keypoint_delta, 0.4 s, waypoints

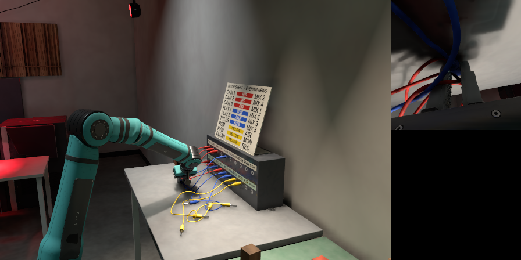R -83 583 1538, -26 74 62, -92 0 -39, 14. Camera 604, 0 20 98, 100 1 0

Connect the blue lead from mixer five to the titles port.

R425446472491501495515501506
